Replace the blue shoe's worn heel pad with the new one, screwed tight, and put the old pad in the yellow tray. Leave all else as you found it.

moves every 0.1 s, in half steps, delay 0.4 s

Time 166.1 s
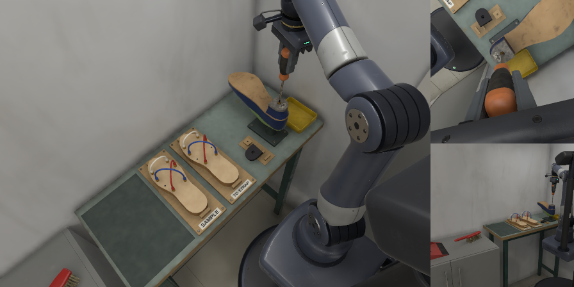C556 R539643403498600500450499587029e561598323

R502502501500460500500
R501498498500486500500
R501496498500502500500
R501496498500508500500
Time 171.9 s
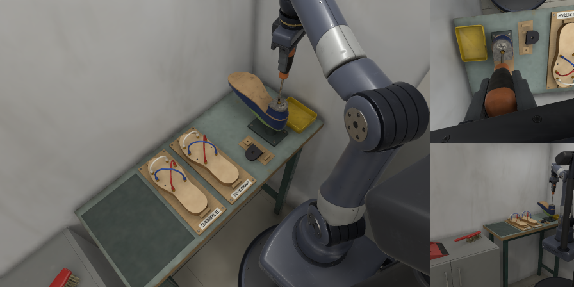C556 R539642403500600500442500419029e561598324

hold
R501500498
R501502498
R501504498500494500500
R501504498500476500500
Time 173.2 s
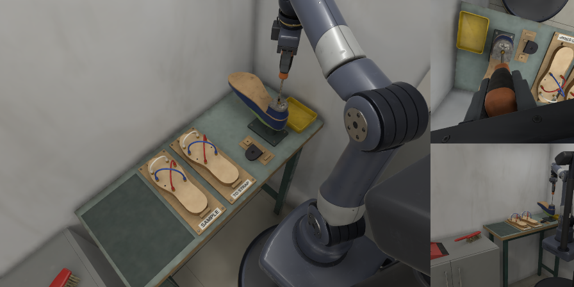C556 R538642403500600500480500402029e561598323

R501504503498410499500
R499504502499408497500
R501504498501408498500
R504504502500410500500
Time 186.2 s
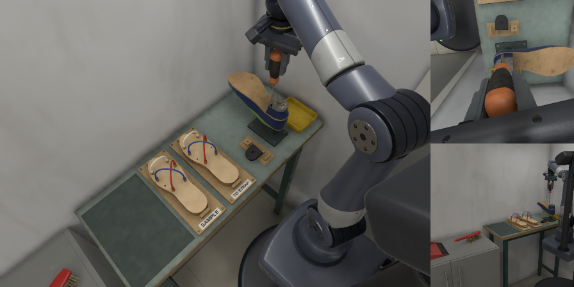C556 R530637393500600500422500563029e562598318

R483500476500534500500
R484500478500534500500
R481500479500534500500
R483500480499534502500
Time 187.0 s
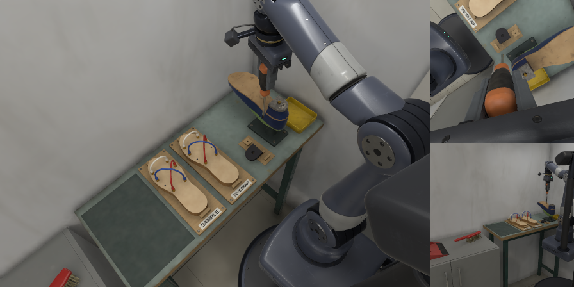C556 R522637383500600500464500593029e564598312

R478506473500534504500
R475506474500534504500
R474504476500534504500
R474504476500534504500
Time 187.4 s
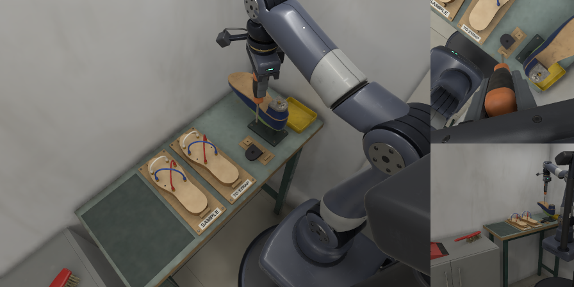C556 R517638377499600501490499600029e566598310

R476506472502534505500
R474506471502534505500
R475506474500534504500
R476506472500534504500
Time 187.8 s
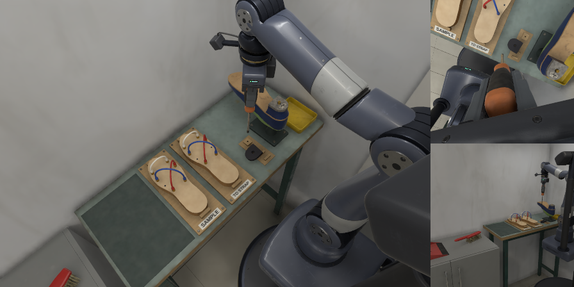C556 R512639372496600501513499599029e568598308

R474506471500532504500
R473506470502530505500
R467510467504526506500
R464514461504520509500
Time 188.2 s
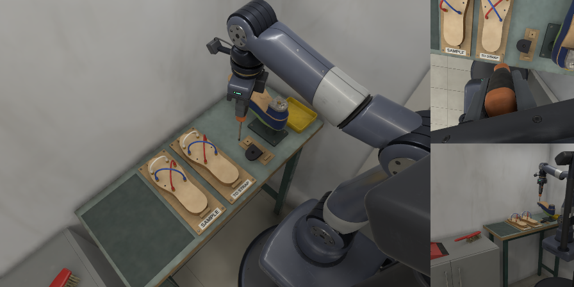C556 R506641365493600504542499591029e571598306

R457520453506514510500
R452524448508510511500
R451526446508508511500
R451528446507508513500
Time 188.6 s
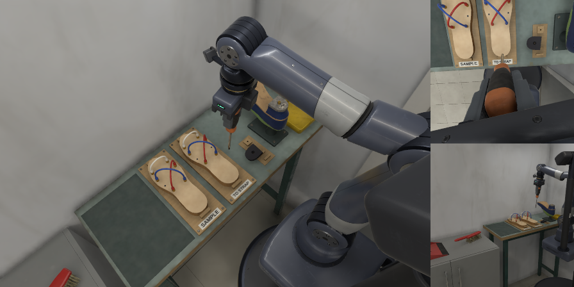C556 R499644357490599509559499581029e574599306

R452530444509508514500
R451530446510506512500
R452526448508506511500
R453524447508506511500
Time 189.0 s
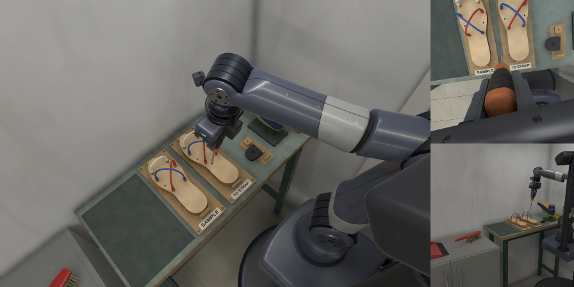C556 R488649345483597516565499576029e577599308

R454524445510506512500
R450528448510506512500
R452532453511506514500
R458538456514504516500
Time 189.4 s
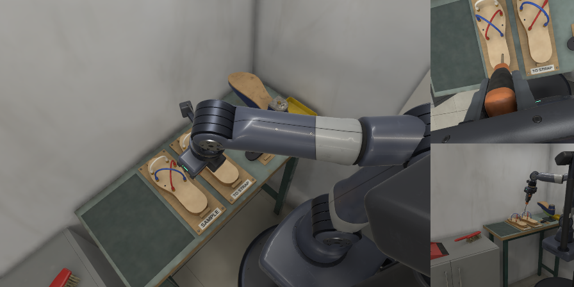C556 R477656333476594524569499573029e576599312

R464548457519502519500
R466556460522500523500
R467556463524500524500
R468552470522500523500
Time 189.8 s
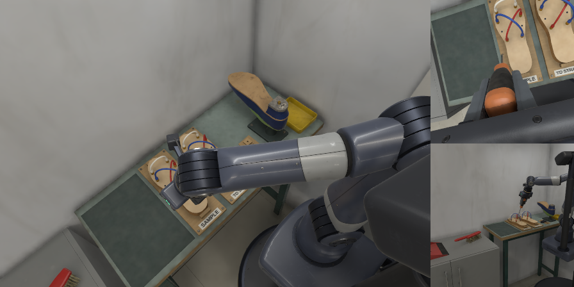C556 R467663322468588534572500569029e569598314

R467552467522500523500
R468554461524500524500
R471550465524498524500
R474548471524498524500
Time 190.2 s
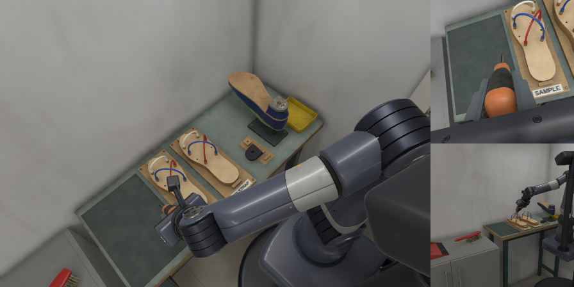C556 R460674315456576547573499569029e562598313

R477550479524500524500
R481552488524502524500
R489552495524500524500
R492554494526500524500
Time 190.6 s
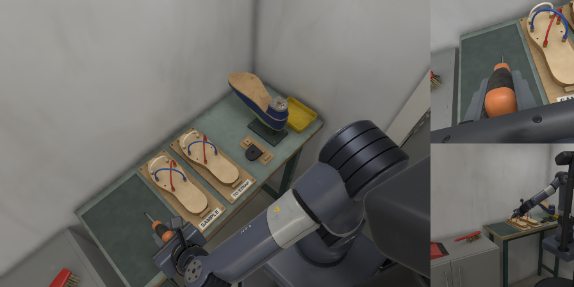C556 R453687306442555560572500569029e544601302

R494554495526502524500
R496554495524502524500
R498554499521500520500
R497558501518500518500
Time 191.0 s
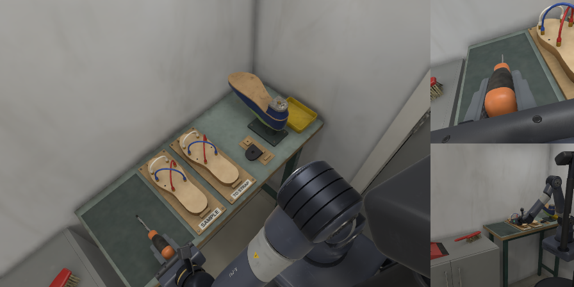C556 R449699304435531569573499569029e527609289

R496552500511502513500
R499538502506500505500
R501516503
hold
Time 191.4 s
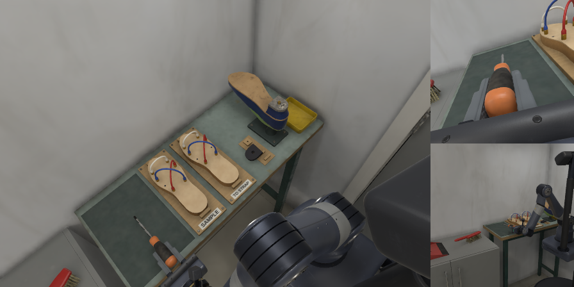C556 R448711303432509573573500568029e510625276

hold
hold
hold
R504498502
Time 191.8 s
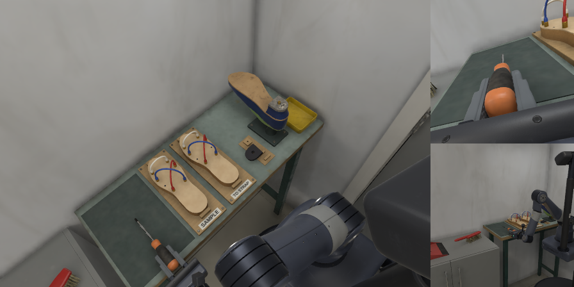C556 R448716303432505573573500568029e506631273

R503498504
hold
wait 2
R502500501
hold
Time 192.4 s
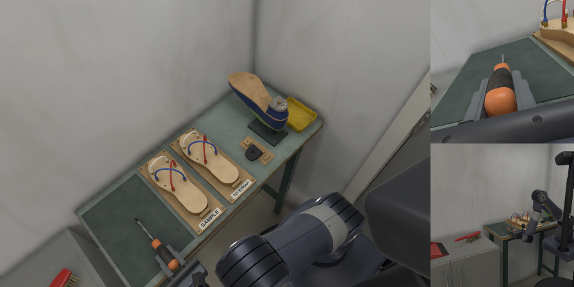C556 R448716303432506573573500568029e506631273

R503502499
R503504499
R502504501
R502504501
R502504501
R502504501
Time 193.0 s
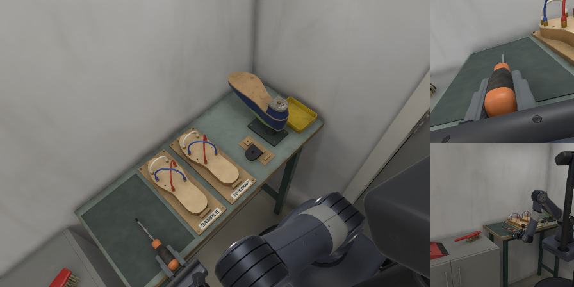C556 R448717303432506573573500568029e506632272

hold
R502504501
R500506500500502500500
R502500501500500500500
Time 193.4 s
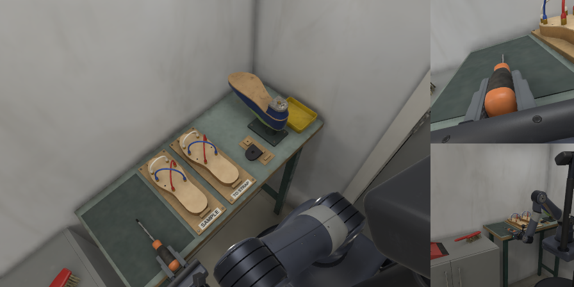C556 R448718303432506573573500568029e505633272

hold
R500498500498500499500
hold
hold
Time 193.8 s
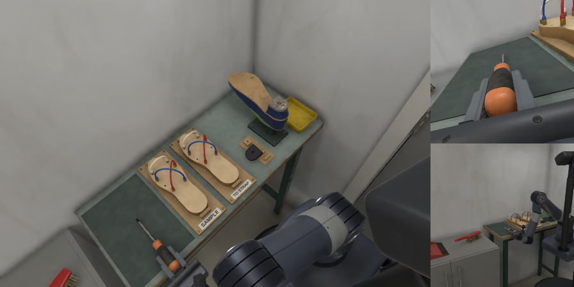C556 R448718303432504573573500568029e505633272

hold
R501500503500500500519
hold
hold
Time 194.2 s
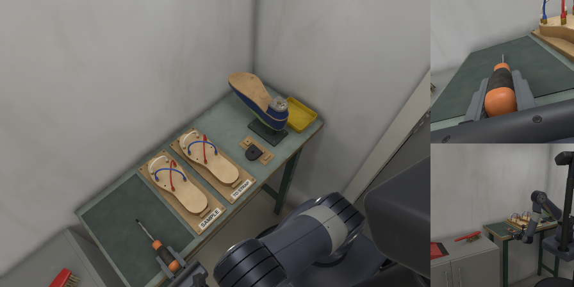C556 R448718303432505573573500568029e505633272

R502498501
hold
hold
R503484499496500498500
R505468496494500495500
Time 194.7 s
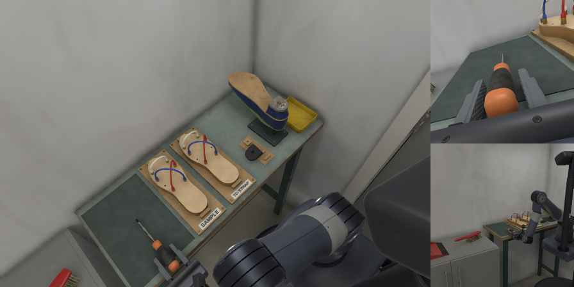C556 R448718303432505573573500568048e505633272

R508454497488502489500
R508448502481502484500
R510450507478504482500
R512452508477504479500
R513458509475504478500
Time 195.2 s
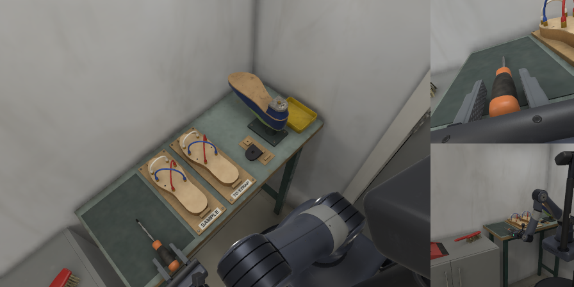C556 R448714302433510573574500568048e511625275

R514460512473504479500
R511460513473504479500
R511460513473506477500
R516462517473506477500
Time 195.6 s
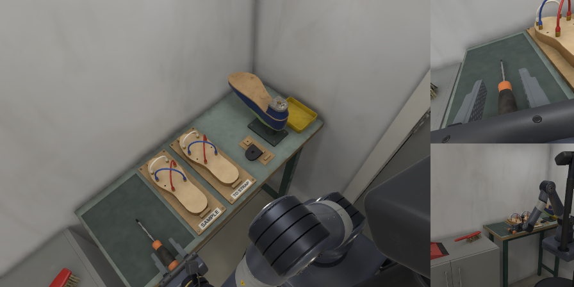C556 R451703303437532571575500566048e525610288

R522462523474506480476
R533464533475508483500
R543466543474512485500
R550468551475514487500
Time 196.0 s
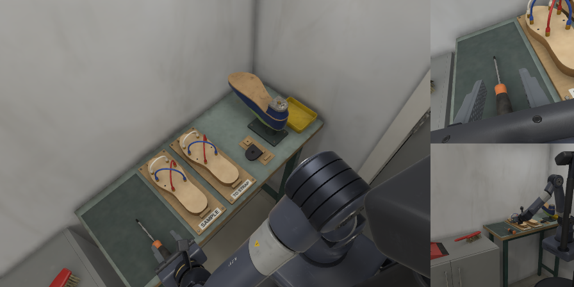C556 R453694306448556565578500563048e539602299

R554470552475514487500
R555472555476514485500
R556474558476516485500
R556474558475516487500
